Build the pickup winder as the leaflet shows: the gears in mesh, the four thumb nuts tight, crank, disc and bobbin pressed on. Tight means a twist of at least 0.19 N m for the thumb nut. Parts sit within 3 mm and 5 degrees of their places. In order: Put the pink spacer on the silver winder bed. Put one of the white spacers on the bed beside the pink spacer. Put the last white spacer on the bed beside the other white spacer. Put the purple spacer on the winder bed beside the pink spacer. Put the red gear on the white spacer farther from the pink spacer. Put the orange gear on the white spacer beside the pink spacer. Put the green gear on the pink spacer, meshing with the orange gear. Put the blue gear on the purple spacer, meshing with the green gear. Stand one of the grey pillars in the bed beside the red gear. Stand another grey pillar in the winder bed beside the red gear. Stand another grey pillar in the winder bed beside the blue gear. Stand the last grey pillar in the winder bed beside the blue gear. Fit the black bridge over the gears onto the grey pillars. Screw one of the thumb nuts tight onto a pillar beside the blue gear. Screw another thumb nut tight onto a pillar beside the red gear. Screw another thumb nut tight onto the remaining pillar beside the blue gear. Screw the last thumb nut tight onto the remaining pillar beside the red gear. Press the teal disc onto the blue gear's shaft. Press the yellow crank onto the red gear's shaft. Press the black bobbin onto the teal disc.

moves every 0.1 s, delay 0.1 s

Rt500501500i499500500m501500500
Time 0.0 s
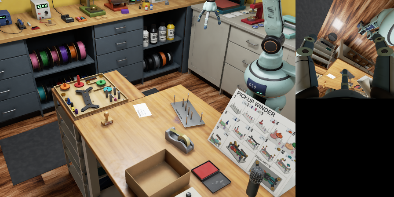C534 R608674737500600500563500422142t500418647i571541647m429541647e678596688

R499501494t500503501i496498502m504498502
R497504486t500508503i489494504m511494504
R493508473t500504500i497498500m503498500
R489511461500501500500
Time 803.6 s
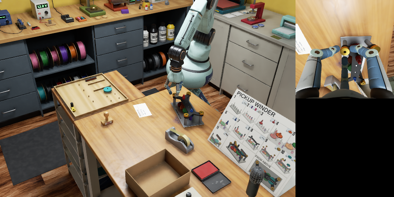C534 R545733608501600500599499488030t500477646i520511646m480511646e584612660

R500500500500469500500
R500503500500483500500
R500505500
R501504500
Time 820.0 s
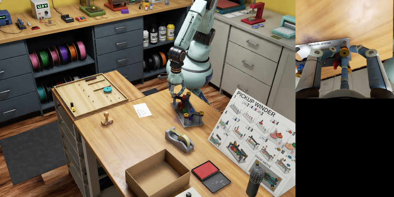C534 R545734609501600500542500591030t500477646i520512646m480511646e583612659

R500495500500494500500
R500498500500483500500
R500500500500469500500
R500500500500456500500
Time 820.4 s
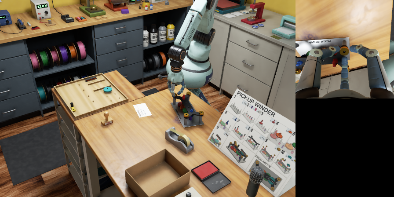C534 R545733609501600500525500597031t500477646i520512646m480511646e583612660

R500499500499448500500
R500499500499446500500
R500500500500446500500
R500500500500446500500
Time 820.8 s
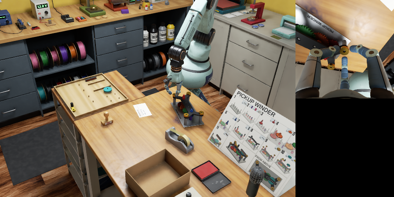C534 R545732609501600500451500587031t500477646i520512646m480511646e584612660

R500500499499445500500
R500500500499446500500
R500500500500445500500
R500500500500445500500
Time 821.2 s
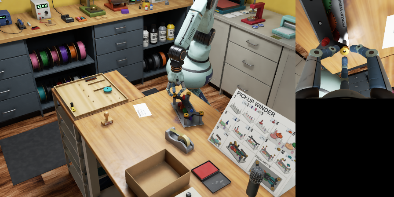C534 R545733609500600500403500524031t500477646i520512646m480511646e584612660

R500500500499446500500
R500500500499446500500
R500500500500446500500
R500500500500446500500
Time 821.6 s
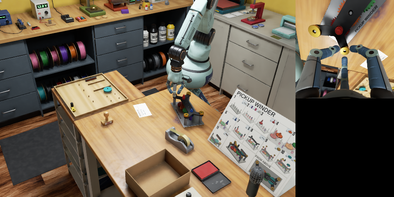C534 R545733609500600499416500445031t500477646i520512646m480511646e584612660

R500500500500446500500
R499500500500446500500
R500500500500445500500
R500500500499446500500
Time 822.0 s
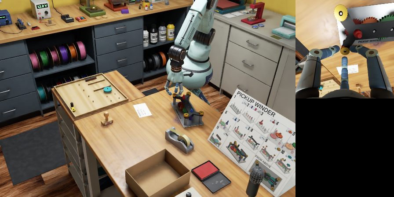C534 R545733609501600500473500404031t500477646i520512646m480511646e583612660

R500500500499446500500
R500500500500445500500
R500500500500445500500
R500500500500446500500
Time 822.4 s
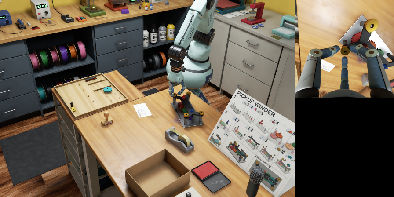C534 R545733609501600500551499414031t500477646i520512646m480511646e583612660

R500500500499446500500
R500500500499445500500
R500500500500452500500
R500500500500462500500
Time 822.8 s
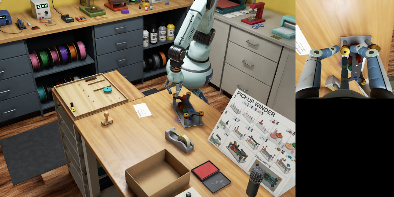C534 R545733609501600500599499487031t500477646i520512646m480511646e583612660

R501502500500475500500
R500504500
R500505500
hold
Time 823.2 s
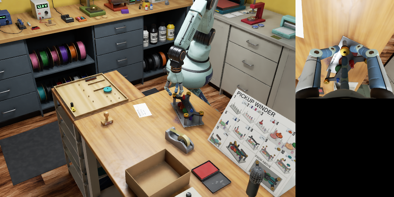C534 R545733609501600500599499517031t500477646i520512646m480511646e583612660

hold
hold
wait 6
R500501500
hold
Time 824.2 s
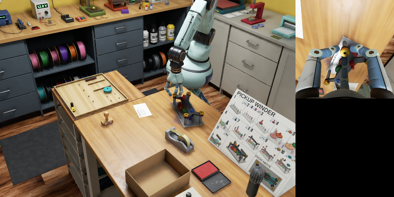C534 R545734609501600500599499517031t500477646i520512646m480511646e583612659

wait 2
Rt500504500i496498500m504498500
hold
Rm504498500
Rt500504500i496498500m500501500
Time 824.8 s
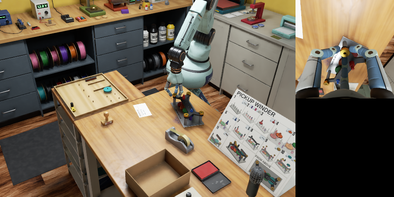C534 R545734609501600500599499517025t500479646i518511646m482510647e583613659

Rt500502501i500499500m501500500
Rt500502499i496497498m506497498
Rt500505497i492495495m510494495
Rt500506496i491495495m511494495
Rt500506497m510495495
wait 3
R500499500500501500500
R500499500500511500500
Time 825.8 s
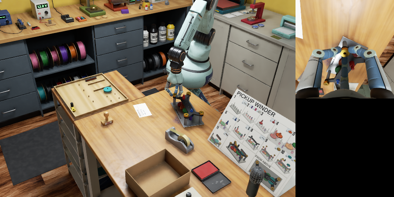C534 R545734609501600500599499517021t500482646i516509646m483509646e583613659

R499499500500523500500
R499499500500537501500
R500499500501549501500
R500499500501554500500i489496495m509492495
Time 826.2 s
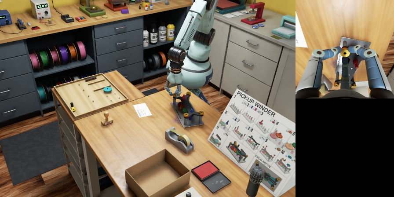C534 R545734608501600500599499484021t500482645i517509646m484511646e583612659

R499499500501554500500t500507497i487495494m510491494
R499499500501554500500t500508497i486495494m511490494
R499499500500555500500
R499499500500555500500
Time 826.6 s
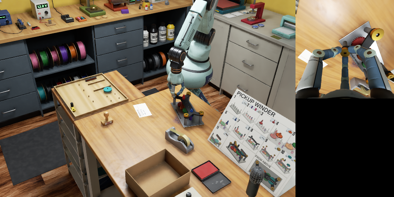C534 R545734608501600501547500412020t500482646i517509646m485510646e583613659

R499499500501554500500t500508496
R499499500501554500500
R499499500501554500500m510491494
R499499500501554500500
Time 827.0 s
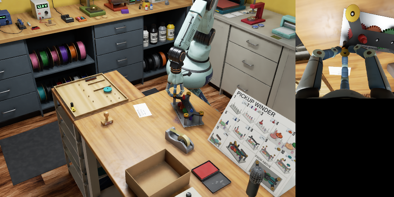C534 R545734608502600501468501405020t500482646i517508646m485509646e583613659

R500499500501555501500
R500499501501555501500
R500499501500554500500
R499499501500555500500
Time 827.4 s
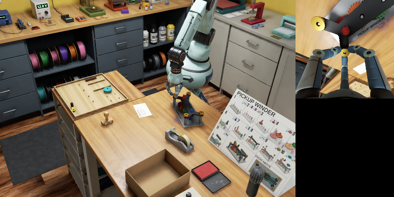C534 R545734608501600501414502449020t500482646i516508646m485509646e583613659

R499499501501555500500
R500499500501555500500t500510496i486497494
R500499500501555500500
R500499500501554500500
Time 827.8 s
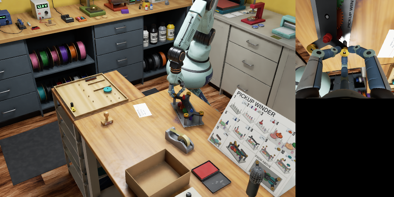C534 R545734609502600500404502529020t500481646i516508646m484508646e583613659

R500500501501554501500
R500500501501555501500
R500499501501555500500
R500499501500555500500
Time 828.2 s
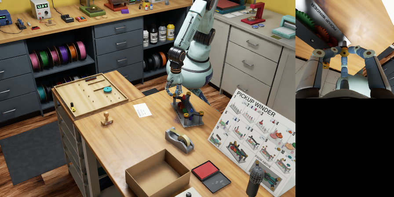C534 R545734609502600500455500589020t500481646i515509646m484508646e583613659

R500500501501552500500i488495494
R500499500501543500500
R500499500501532500500
R500499500500517500500
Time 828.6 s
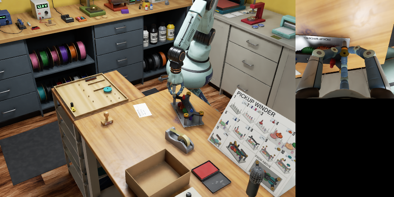C534 R545734609502600500527500596020t500482646i515509646m483508646e583613659

R500500500500506500500
Ri489495494m513493493
hold
hold
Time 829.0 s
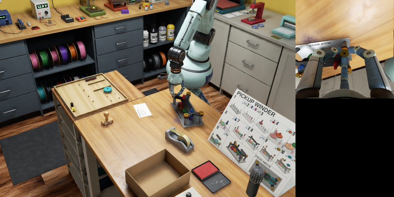C534 R545734609502600500542499591022t500481646i516509646m483509647e583613659

Rt500505498i494497498m507496497
Rt500499500i499500500m500499500
Rt500498500i502501500m498501500
Rt500497500i502502500m497501500
hold
Ri501501500
Rt500499500i502501500m499501500
Rt500499500m500502500
Ri502500500
Rt500499500m500501500
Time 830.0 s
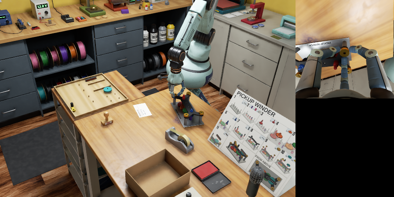C534 R545734609502600500542499591030t500477646i520511646m480511647e583613659

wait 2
R500497500
R500494500500498500500
R500495500500489500500
R500498499499477500500
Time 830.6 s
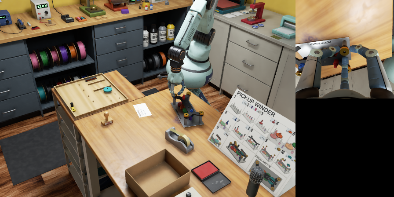C534 R545733609502600500539499592030t500477646i520511646m480511647e583612660

R500500499499462500500
R500500500499451500500
R500500501499447500500
R499500501499446500500
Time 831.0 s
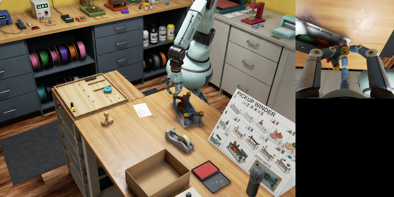C534 R545733609502600500470501595030t500477646i520511646m480511647e583612660

R500500500499446500500
R500500500499445500500
R500500500499445500500
R500500500499446500500
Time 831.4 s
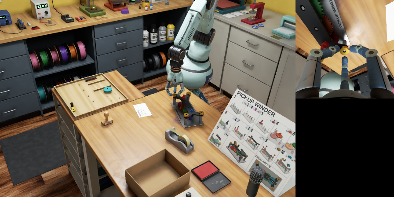C534 R545733609502600500410502544030t500477646i520511646m480511647e583612660

R500500500499445500500
R500500500499445500500
R500500500499446500500
R500500500499445500500
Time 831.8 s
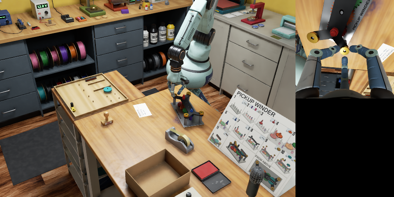C534 R545733609502600500403502474030t500477646i520511646m480511647e583612660

R500500500499445500500
R500500500499445500500
R500500500499446500500
R500500500499445500500
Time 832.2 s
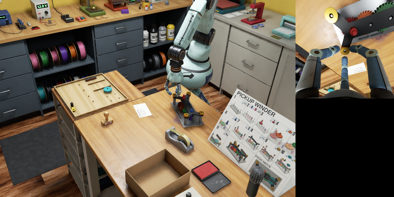C534 R545733609502600500462501407030t500477646i520511646m480511647e583612660

R500500500500445500500
R500500500500445500500
R500500500499446500500
R500500500499445500500
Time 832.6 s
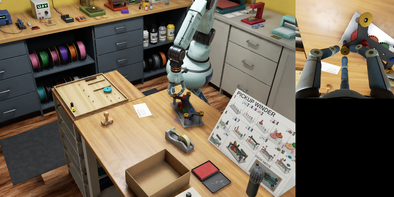C534 R545733609502600501532500405030t500477646i520511646m480511647e583612660

R500500500499445500500
R500500500499446500500
R500500500499446500500
R500500500499447500500
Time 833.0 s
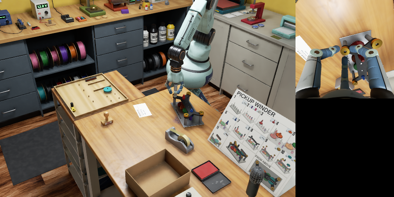C534 R545733609502600500595498468030t500477646i520511646m480511647e583612660

R500500500499457500500
R500501500499469500500
R500503500500483500500
R501505500500494500500
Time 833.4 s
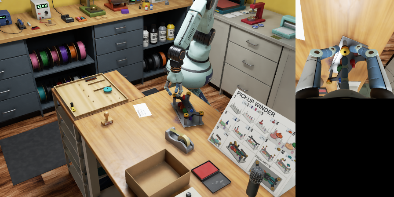C534 R545733609502600500599498514030t500477646i520511646m480511647e583612660

hold
hold
hold
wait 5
R499501500
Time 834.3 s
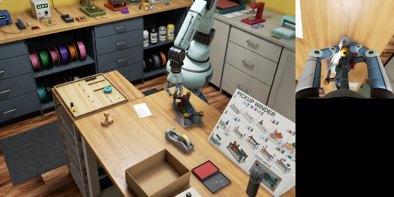C534 R545734609502600500599498516030t500477646i520511646m480511647e583612659

hold
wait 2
Rt500504501i497498501m505497500
hold
Rt500504500i496498500
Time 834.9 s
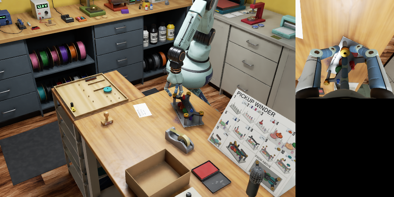C534 R545734609502600500599498516027t500479647i519511647m482510647e583613659

Rt500501499i498499499m502499499
Rt500504498i494497497m507496497
Rt500507497i490495495m511494495
Rt500506498i492496496m509495496
Rt500506498i491495496m510495495
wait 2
R500500500500511500500
R500500500501524500500
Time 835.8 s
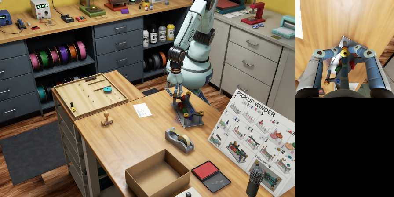C534 R545734609502600500599498514021t500482646i516509646m483509647e583613659

R500500500501537500500
R499500501501548501500
R499500501501553500500t500506497i489497495m509493495
R500500501501553500500t500507496i487496494m510491494
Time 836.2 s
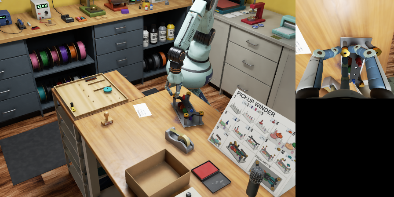C534 R545734609501600500593499464021t500483646i517508646m484511646e583613659

R500500501501554500500t500508496i486495493m511490493
R500499500501553500500i486494493m512490493
R500499500501553500500
R499500500501552500500
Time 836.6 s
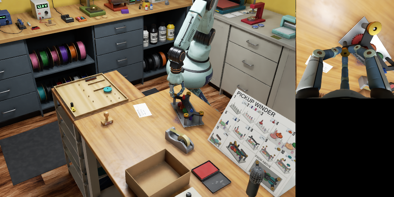C534 R545735609502600500540500408020t500483646i517509646m484510646e583613659

R499499500501543500500
R499499500501531500500
R499499500500517500500
hold
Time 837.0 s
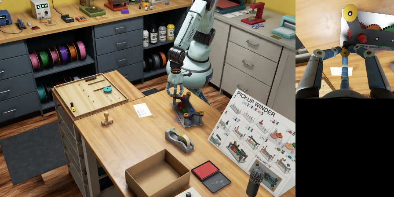C534 R545735609502600501478501403020t500482646i517509646m485509646e583613659

hold
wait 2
Rt500509496i485496493m510491494
hold
hold
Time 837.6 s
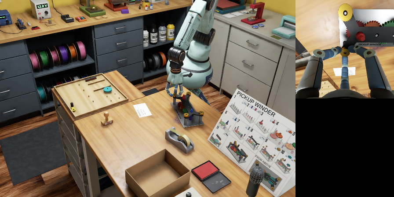C534 R545735609502600500472501404020t500482646i517508646m485509646e583613659

R499499501500510500500
R499499501500521500500
R499499500501525500500
R500499500501525500500
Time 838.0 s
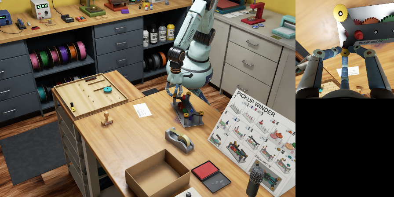C534 R545735609502600500458501409020t500482646i517509646m485509646e583613659

R500499500500516501500
hold
hold
Rt500507496i488496494m509493495
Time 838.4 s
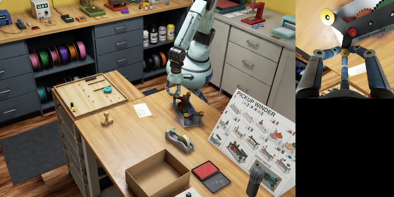C534 R545735609501600500438501422020t500482646i516509646m484509646e583613659

Rt500506497i489497495m507494496
Rt500508496i488496494m509493495
Rt500509496i486495494m510493495
Ri486495493m511492494
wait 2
R499499501500511500500
R499500501501522500500
R499499500501526500500
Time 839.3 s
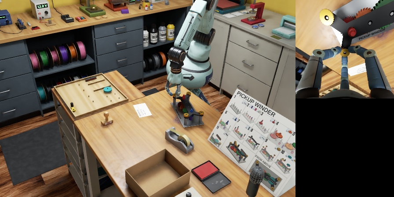C534 R545735609501600500434501425020t500482646i516509646m484509646e583613659

R499499500500524500500
R499499501500516500500
hold
hold
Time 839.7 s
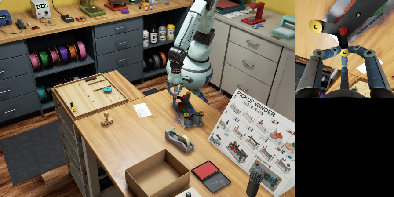C534 R545735609502600500413502450020t500482646i516509646m484508646e583613659

hold
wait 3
R499499501500511500500
R499499501500522500500
R499499501500526500500
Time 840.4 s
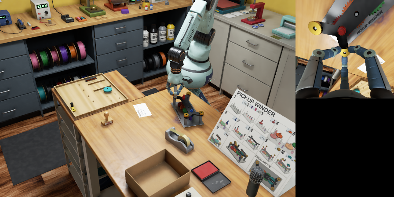C534 R545735609502600500410502456020t500482646i516509646m484508646e583613659

R499499501500525500500
R499499501500516500500
Rt501510495i487495494m510493495
hold
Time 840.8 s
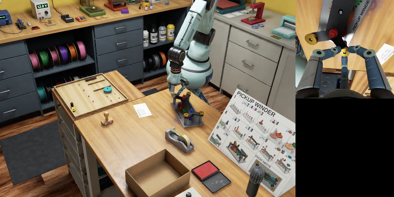C534 R545735609502600500401502487020t500481646i516509646m485508646e583613659

hold
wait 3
R500499500501511500500
R499499500501522500500
R499499500500526500500
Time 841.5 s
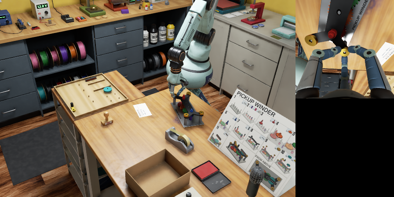C534 R545735609502600500400502494020t500481646i516508646m484508646e583613659

R499499500500525500500t501510496i488496495m509494496
R499499500500516500500t501511495i487496494m510494494
Rt501511495m510493494
Rt501511495
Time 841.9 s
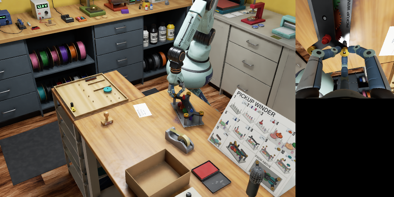C534 R545735609502600500404502526020t500481646i516508646m484509646e583613659

Rt501511495m510493495
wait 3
R499499500500511500500
R499499500501522500500
R500499500501526500500
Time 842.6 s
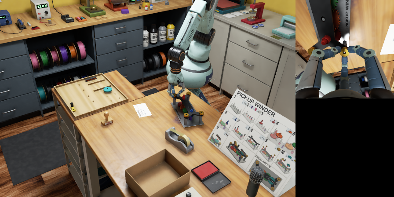C534 R545735609502600500407502537020t500481646i516508646m484509646e582613659

R500500500500525500500
R500499500500515500500t501511495m509491494
R499499500500506500500
hold
